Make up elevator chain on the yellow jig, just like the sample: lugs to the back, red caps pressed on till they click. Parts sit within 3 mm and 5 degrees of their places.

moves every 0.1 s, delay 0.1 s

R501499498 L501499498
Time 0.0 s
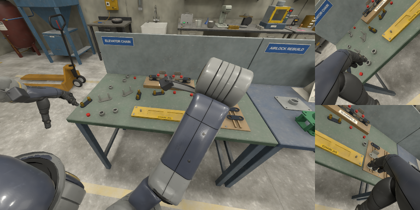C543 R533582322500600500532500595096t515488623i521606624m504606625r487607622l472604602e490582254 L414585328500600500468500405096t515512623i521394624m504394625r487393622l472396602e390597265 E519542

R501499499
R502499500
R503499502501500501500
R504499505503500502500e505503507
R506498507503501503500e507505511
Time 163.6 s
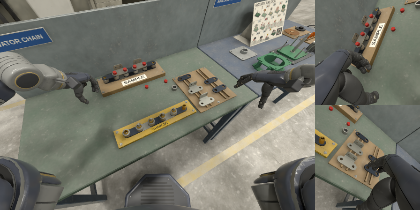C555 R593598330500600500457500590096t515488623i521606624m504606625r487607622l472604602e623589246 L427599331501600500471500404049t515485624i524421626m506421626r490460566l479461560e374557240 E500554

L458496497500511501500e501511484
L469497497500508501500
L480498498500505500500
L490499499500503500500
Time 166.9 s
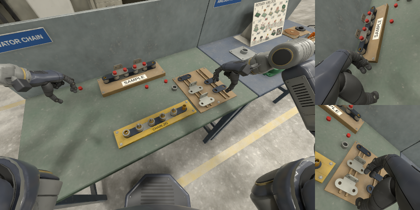C555 R568600351500600500457500590053t515513624i524580625m506581625r490540566l479539560e618584273 L409598330500600500457500410049t515485624i524421626m506421626r490460566l479461560e374562235 E500554

R460503530t500503500i500498500m500498500r500501500l500500499
R460503531t501515498i499492500m500492499r500501498l500500498e479491537
R460504530t499493501i500503501m500503501r500500501l500500501e476490536
R461507530l500500501e473493534
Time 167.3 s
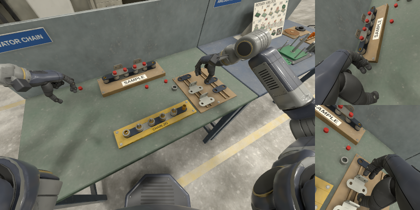C555 R552602363500600499457501590039t516521624i523575625m506576625r490541565l479539559e611581286 L409598330500600500457500410049t515485624i524421626m506421626r490460566l479461560e374562235 E500554

R463513528i501505500e472498529
R466520526t500496500e472502524
R472527522
R478535517
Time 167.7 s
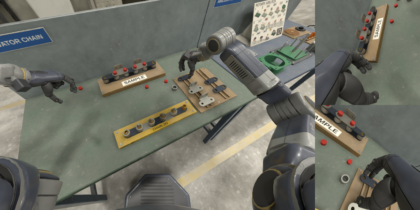C555 R534609377500600500457501590048t515515624i524578626m506579625r490540566l478539559e597580300 L409598330500600500457500410049t515485624i524421626m506421626r490460566l479461560e374562234 E500554

R485538512
R492538506
R498532502e495513498
R500523500
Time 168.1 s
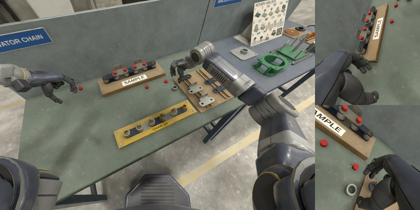C555 R527625382500600500457500590049t515515624i524579625m506579625r490540566l478539560e591587301 L409598330500600500457500410049t515485624i524421626m506421626r490460566l479461560e374563234 E500554

R501513499
R501505499
hold
hold
